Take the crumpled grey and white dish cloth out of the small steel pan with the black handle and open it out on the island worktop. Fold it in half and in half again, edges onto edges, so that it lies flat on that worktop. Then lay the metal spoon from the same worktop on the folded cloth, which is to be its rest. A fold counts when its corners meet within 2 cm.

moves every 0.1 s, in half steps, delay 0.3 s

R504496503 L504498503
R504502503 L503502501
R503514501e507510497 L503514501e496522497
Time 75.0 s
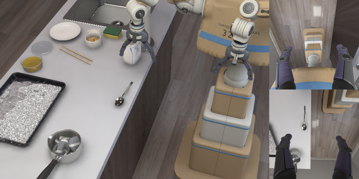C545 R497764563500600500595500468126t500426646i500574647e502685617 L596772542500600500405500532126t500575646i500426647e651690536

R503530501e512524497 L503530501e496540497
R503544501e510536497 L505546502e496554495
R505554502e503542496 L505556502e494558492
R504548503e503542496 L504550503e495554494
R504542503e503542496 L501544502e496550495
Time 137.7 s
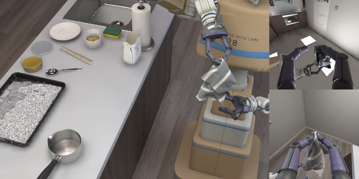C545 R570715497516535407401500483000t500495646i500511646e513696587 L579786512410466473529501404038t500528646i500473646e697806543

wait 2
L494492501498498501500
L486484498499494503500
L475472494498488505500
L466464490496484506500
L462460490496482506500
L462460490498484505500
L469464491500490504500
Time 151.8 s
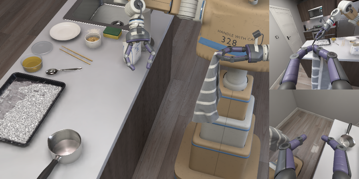C545 R500742522508561422400500490043t500470646i500529647e484724623 L571722514400507506507517598000t500504647i500492646e669762512

hold
hold
hold
hold
hold
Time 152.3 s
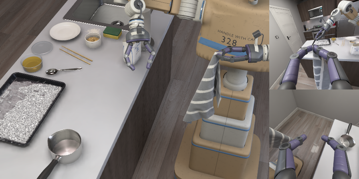C545 R500742522508561422400500490043t500470646i500529647e484724623 L571722514400507506507517598000t500504647i500492646e669762512

hold
hold
hold
hold
hold
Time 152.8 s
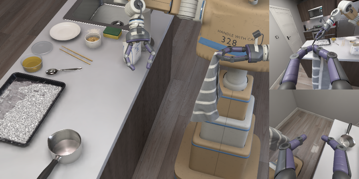C545 R500742522508561422400500490043t500470646i500529647e484724623 L571722514400507506507517598000t500504647i500492646e669762512

hold
hold
hold
hold
hold
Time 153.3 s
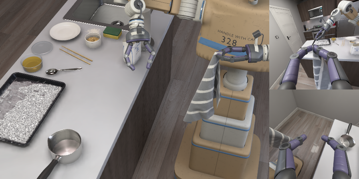C545 R500742522508561422400500490043t500470646i500529647e484724623 L571722514400507506507517598000t500504647i500492646e669762512

hold
hold
hold
hold
hold
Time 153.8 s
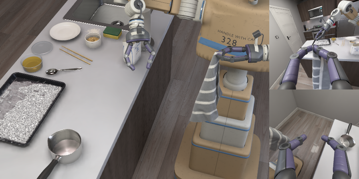C545 R500742522508561422400500490043t500470646i500529647e484724623 L571722514400507506507517598000t500504647i500492646e669762512

hold
hold
hold
hold
hold
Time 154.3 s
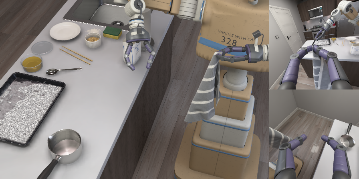C545 R500742522508561422400500490043t500470646i500529647e484724623 L571722514400507506507517598000t500504647i500492646e669762512

hold
hold
hold
hold
hold
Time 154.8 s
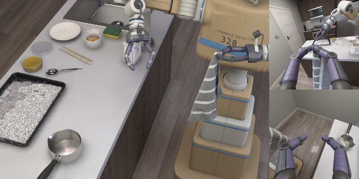C545 R500742522508561422400500490043t500470646i500529647e484724623 L571722514400507506507517598000t500504647i500492646e669762512

hold
hold
hold
hold
hold
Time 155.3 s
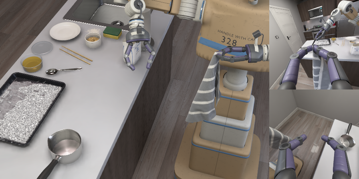C545 R500742522508561422400500490043t500470646i500529647e484724623 L571722514400507506507517598000t500504647i500492646e669762512

hold
hold
hold
hold
hold
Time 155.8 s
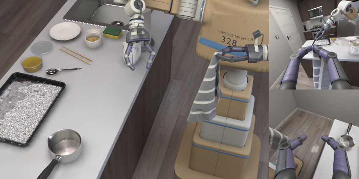C545 R500742522508561422400500490043t500470646i500529647e484724623 L571722514400507506507517598000t500504647i500492646e669762512

hold
hold
hold
hold
hold
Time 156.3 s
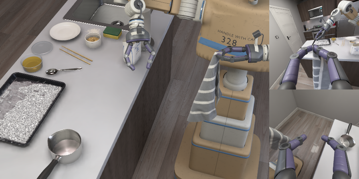C545 R500742522508561422400500490043t500470646i500529647e484724623 L571722514400507506507517598000t500504647i500492646e669762512

hold
hold
hold
hold
hold
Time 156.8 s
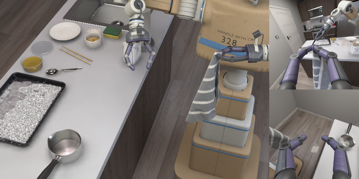C545 R500742522508561422400500490043t500470646i500529647e484724623 L571722514400507506507517598000t500504647i500492646e669762512

hold
hold
hold
hold
hold
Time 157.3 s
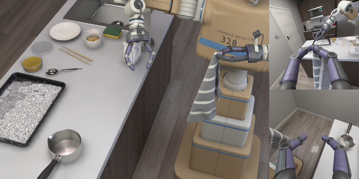C545 R500742522508561422400500490043t500470646i500529647e484724623 L571722514400507506507517598000t500504647i500492646e669762512

hold
hold
hold
hold
hold
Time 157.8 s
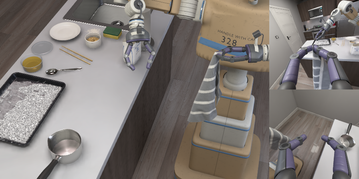C545 R500742522508561422400500490043t500470646i500529647e484724623 L571722514400507506507517598000t500504647i500492646e669762512

hold
hold
hold
hold
R506500504501502497500t500504500i500496500 L503500501497500499500
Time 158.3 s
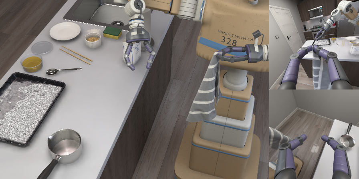C545 R500742522508561422400500490043t500470646i500529647e484724623 L571722514400507506507517598000t500504647i500492646e669762512

R508504503502506490500t500507498i500489497 L504502500496500497500
R513510505502512481500t500503500i500497500 L504504498493500495500
R516514506503516474500t500509498i500486496 L505504496489500492500
R519518507506518471500t500498501i500502501 L505506496487500491500
R520520506507520468500t500498501i500504501 L505508496486500489500
R520522506505520469500 L504508494486500489500e512472492
R519520507504520467500i500504501 L504508494488500488500e518472491
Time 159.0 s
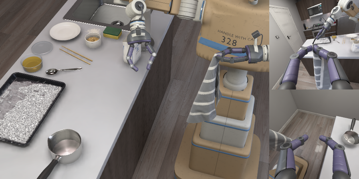C545 R501745523509562422401512498028t500476645i500521645e484726624 L571723514401511506508521597000t500504647i500492646e670760511

R520522508504520467500 L505508496486500489500e516470492
R521520508505518469500 L505508496486500489500e513474494
R519520507505518469500 L504508494489500490500e503476496
R519520507504520467500 L504508494489500490500e501476497
R519522507506520466500 L502508495486502489500e505474497
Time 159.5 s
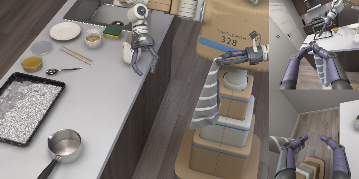C545 R506752524514562423411542518034t500474646i500525646e483729626 L572727512403522504511533594000t500504647i500492646e674751509

R520522506505520469500 L502508495486500489500e504474498
R520520506505520469500 L505508496486500489500e504472498
R521522508504518467500 L505508496486500489500e508470498
R519520507504518467500 L504508494486500489500
R519522507506520466500 L504506494486500489500
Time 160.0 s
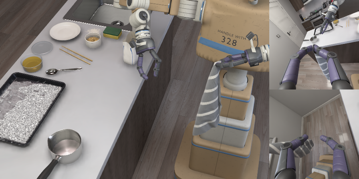C545 R510757525518561423429562533034t500474646i500525646e482732628 L571730510405530502515542590000t500504647i500491646e674746508

R519522507507520468500 L503508496487500491500
R521522508505520469500 L503508496489500490500e503476501
R521522508505520469500 L502510495490500489500e501474502
R520522506507518468500 L504510494493498490500e499472503
R520524506511518468500 L502512495499494489500
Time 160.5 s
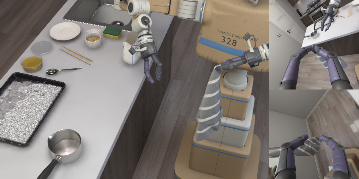C545 R515764527522559422460578548034t500474646i500525646e482736631 L571733508408540497520551583000t500504647i500492646e675739508

R522526505511516468500 L502512495504492489500
R523528507511516468500 L500514496506492488500
R520526506511516468500 L500514496508492489500e489478505
R522526505514516469500 L499514494508492489500e494474505
R522526505514516469500 L501512493508490489500e492474506
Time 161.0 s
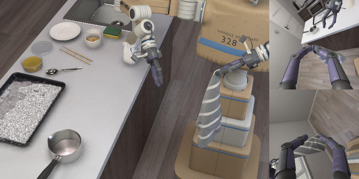C545 R520772528526558423492581558034t500474646i500525646e482739632 L571737506413549493522551583000t500504647i500491646e674734509

R523528507513516467500 L501512493508490489500e490476507
R523528507511516468500 L500514496510492489500e488478508
R523528507513516467500 L500514496510492489500e486478509
R522526505514516469500 L499514494507490488500e483478510
R520526506514516469500 L501514493507490488500
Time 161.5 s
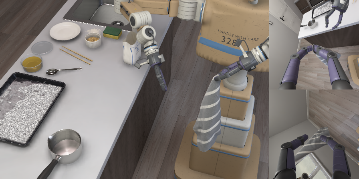C545 R524778529531559425520573566034t500474646i500525646e482740632 L571741503418557490520543588000t500504647i500492646e673728510

R522526505512516470500 L500512496508492489500
R522526505511516468500 L500514496508492489500
R523528507513518467500 L499514494508492489500e479480512
R521528508513518467500 L499514494508490489500e480476514
R523528507512516470500 L499514494508490489500e478478515
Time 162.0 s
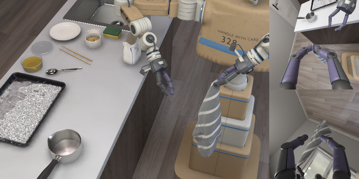C545 R530787530538557427551552568034t500474646i500525646e482743632 L570746501426566490517533593000t500504647i500492646e668723513

R522526505512514470500 L500514496508492489500e475480517
R520524504511514472500 L501512493508492489500e479482517
R515518504509512478500 L502508495505494493500e480484514
R512512506506508484500 L504504498502496495500e487488511
L504502503501498497500
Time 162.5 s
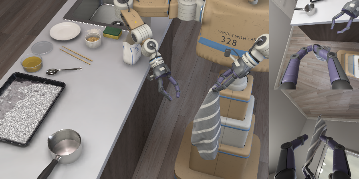C545 R535795531543555428572527564034t500474646i500525646e482745631 L569750499434574490512524596000t500504647i500491646e663718516

L504498503
R503496501
hold
hold
hold
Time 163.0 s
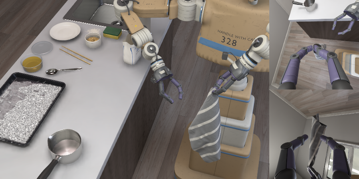C545 R537797531545553428577518561034t500474646i500525646e482746631 L569752498437577490510522597000t500504647i500491646e662716518

hold
hold
hold
hold
hold
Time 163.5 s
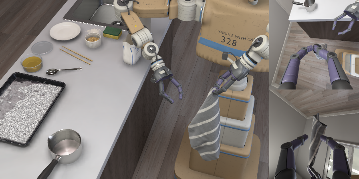C545 R537797531545553428577518561034t500474646i500525646e482746631 L569752498437577490510522597000t500504647i500491646e662716518

hold
hold
hold
hold
hold
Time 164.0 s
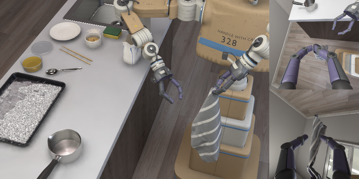C545 R537797531545553428577518561034t500474646i500525646e482746631 L569752498437577490510522597000t500504647i500491646e662716518

hold
hold
hold
hold
hold
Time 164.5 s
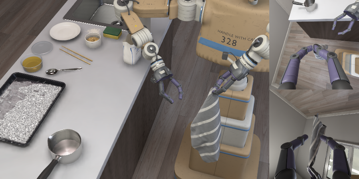C545 R537797531545553428577518561034t500474646i500525646e482746631 L569752498437577490510522597000t500504647i500491646e662716518

hold
hold
hold
hold
hold
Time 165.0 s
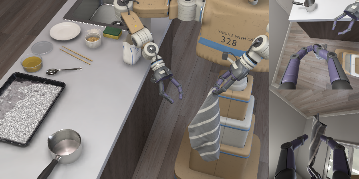C545 R537797531545553428577518561034t500474646i500525646e482746631 L569752498437577490510522597000t500504647i500491646e662716518

hold
L507498505499504498500
L511500508495510494500
L518500514490518489500e496480511
L524502517489524485500e498470514
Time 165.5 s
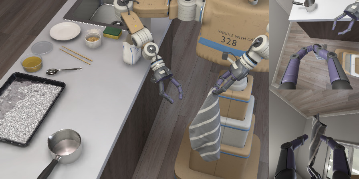C545 R537797531545553428577518561034t500474646i500525646e482746631 L569752499437577490511522597000t500504647i500491646e662716518

L527504520487528482500e499462521
L528504522484530481500e493464523
L529504524483532479500e492462526
L529504524483532479500e491464527
L529504524486532480500e490464529
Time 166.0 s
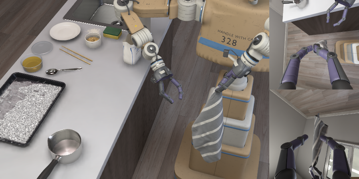C545 R537797531545553428577518561034t500474646i500525646e482746631 L573753502444583494531528591000t500504647i500491646e662710520

L529504524486532480500e488470530
L529504524483532479500e485474529
L528504522484530481500e487474528
L528504522486530480500e488472530
L527504520487528482500e487476528
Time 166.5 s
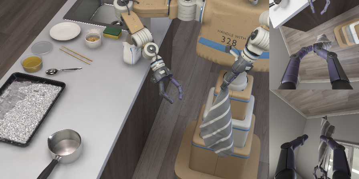C545 R537797531545553428577518561034t500474646i500525646e482746631 L581755508460591495563532571000t500504647i500491646e661700528

L521504516489522485500
L515502513491520491500
L509500509488534493500
L506498504483554493500
L504498503479574492500
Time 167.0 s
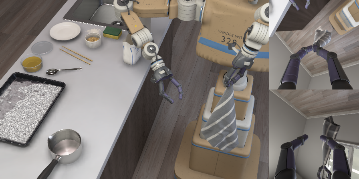C545 R537797531545553428577518561034t500474646i500525646e482746631 L586757512471595492581528551000t500504647i500491646e660695533

L504498503477586493500
L504498503472596493500
L504496500470602492500
L504496503470602492500
L504498503470602492500
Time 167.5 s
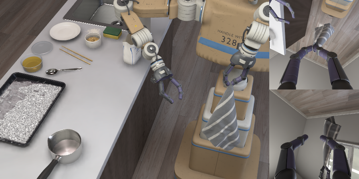C545 R537797531545553428577518561034t500474646i500525646e482746631 L586757512473596492595526485000t500504647i500492646e660692536

L504498503469604491500
L504498503469602491500
L504496503470604492500e498484523
L504498503470604492500
L504498500470604492500
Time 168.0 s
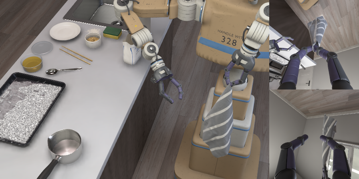C545 R537797531545553428577518561034t500474646i500525646e482746631 L586757512473596491545505411000t500504647i500492646e661688540

L503498501470602492500
L503496501470604492500
L504496503470604492500e496498506
L504496503469604491500e496502497
L505498502470602492500
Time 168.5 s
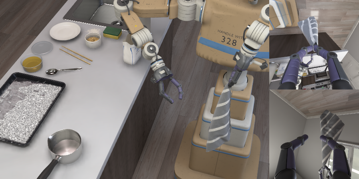C545 R537797531545553428577518561034t500474646i500525646e482746631 L586757512472596491457479412000t500504647i500492646e662685545

L503498501472598491500e496504497
L504498503472588493500
L504498503477576493500e496504497
L504496503480566496500
L504498500485550496500
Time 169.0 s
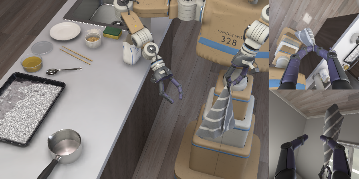C545 R537797531545553428577518561034t500474646i500525646e482746631 L586757512472596491406471483000t500504647i500492646e662685545

L504496500489536496500
L504496503495520498500e494506496
hold
L504500503500502500500
L504498500
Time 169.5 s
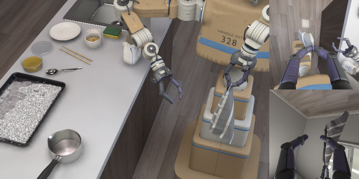C545 R537797531545553428577518561034t500474646i500525646e482746631 L586757512472596491406475524000t500504647i500492646e662684546

hold
hold
hold
hold
hold
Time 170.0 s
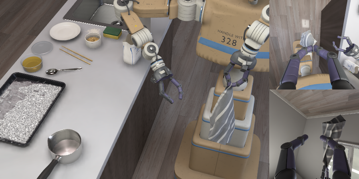C545 R537797531545553428577518561034t500474646i500525646e482746631 L586757512472596492407475526000t500504647i500492646e662685545

hold
hold
hold
hold
hold
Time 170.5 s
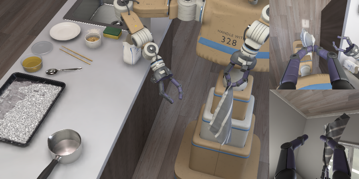C545 R537797531545553428577518561034t500474646i500525646e482746631 L586757512472596492407475526000t500504647i500492646e662685545

hold
hold
hold
hold
hold
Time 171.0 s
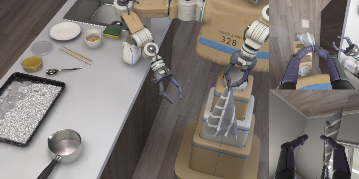C545 R537797531545553428577518561034t500474646i500525646e482746631 L586757512472596492407475526000t500504647i500492646e662685545

hold
hold
hold
hold
hold
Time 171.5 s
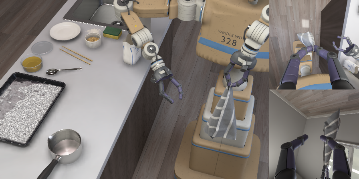C545 R537797531545553428577518561034t500474646i500525646e482746631 L586757512472596492407475526000t500504647i500492646e662685545

hold
hold
hold
hold
hold
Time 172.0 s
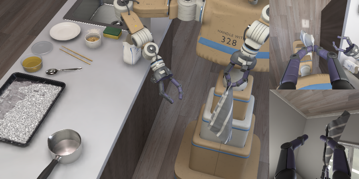C545 R537797531545553428577518561034t500474646i500525646e482746631 L586757512472596492407475526000t500504647i500492646e662685545

hold
hold
hold
hold
hold
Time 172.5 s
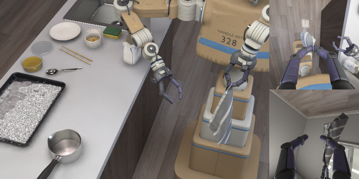C545 R537797531545553428577518561034t500474646i500525646e482746631 L586757512472596492407475526000t500504647i500492646e662685545

hold
hold
hold
hold
hold
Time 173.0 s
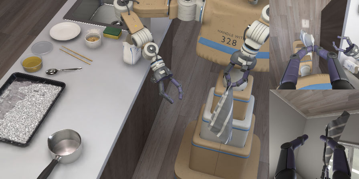C545 R537797531545553428577518561034t500474646i500525646e482746631 L586757512472596492407475526000t500504647i500492646e662685545

hold
hold
hold
hold
hold
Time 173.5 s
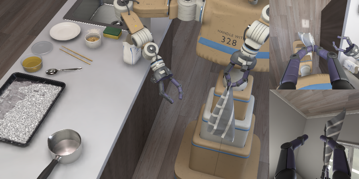C545 R537797531545553428577518561034t500474646i500525646e482746631 L586757512472596492407475526000t500504647i500492646e662685545

hold
hold
hold
hold
hold
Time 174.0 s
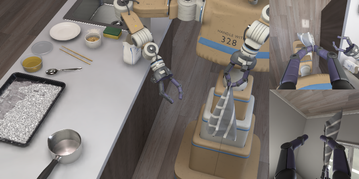C545 R537797531545553428577518561034t500474646i500525646e482746631 L586757512472596492407475526000t500504647i500492646e662685545

hold
hold
hold
hold
hold
